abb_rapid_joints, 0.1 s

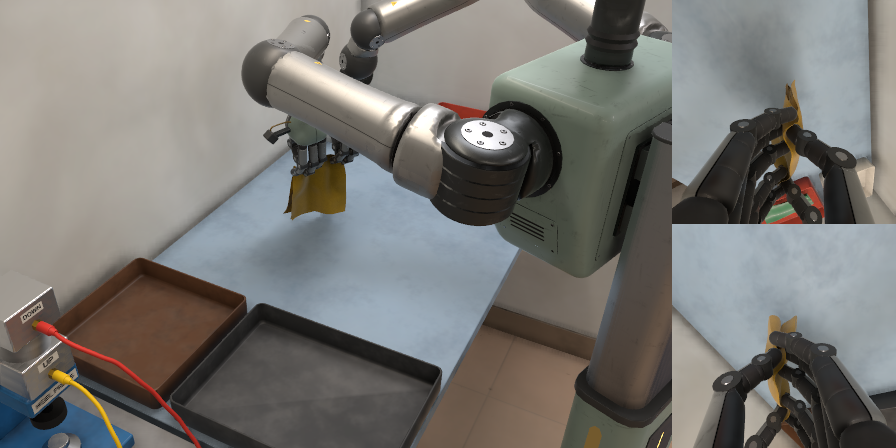R joints 111 8 -126 81 -55 17 -8, 635 -48 185, 16 3 -99, -98 14 -15, 0, tips 0 -11 145, 23 -6 144, 0 7 147, -23 -2 146. L joints 98 13 -104 72 -72 6 -38, 648 50 188, 14 -8 -99, 98 -14 15, 1, tips 0 12 144, 23 5 144, 0 -7 148, -23 3 145. Torso joints 779. Base. Camera -369 875 933, 61 -55 -56, -67 -74 0
T_ROB_R: MoveAbsJ [110.7,8.1,-126.1,80.7,-55.4,16.8,-7.6], vmax, fine, tool0;
T_ROB_R: g_MoveTo 0.4;
T_ROB_R: Set_thumb [0.0,-11.4,144.5];
T_ROB_R: Set_index [23.0,-6.4,143.8];
T_ROB_R: Set_middle [0.0,6.8,147.5];
T_ROB_R: Set_ring [-23.0,-2.4,145.7];
T_ROB_L: MoveAbsJ [98.0,13.3,-104.1,72.0,-72.4,6.2,-38.3], vmax, fine, tool0;
T_ROB_L: g_MoveTo 0.8;
T_ROB_L: Set_thumb [0.0,11.7,144.0];
T_ROB_L: Set_index [23.0,4.6,144.4];
T_ROB_L: Set_middle [0.0,-6.8,147.5];
T_ROB_L: Set_ring [-23.0,2.7,144.6];
Set_torso [779.5];
Set_base [0.0,0.0,0.0];

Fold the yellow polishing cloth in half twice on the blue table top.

T_ROB_R: MoveAbsJ [110.8,7.6,-127.3,78.0,-54.0,18.4,-13.0], vmax, fine, tool0;
T_ROB_R: g_MoveTo 0.0;
T_ROB_R: Set_thumb [0.0,0.4,139.0];
T_ROB_R: Set_index [23.0,-6.6,143.7];
T_ROB_R: Set_middle [0.0,-2.4,143.8];
T_ROB_R: Set_ring [-23.0,-6.5,143.7];
T_ROB_L: MoveAbsJ [98.7,12.4,-105.3,71.1,-71.8,6.3,-34.3], vmax, fine, tool0;
T_ROB_L: g_MoveTo 0.0;
T_ROB_L: Set_thumb [0.0,1.3,139.3];
T_ROB_L: Set_index [23.0,5.8,143.5];
T_ROB_L: Set_middle [0.0,3.0,143.6];
T_ROB_L: Set_ring [-23.0,4.5,143.8];
Set_torso [777.9];
Set_base [-0.1,0.0,0.0];
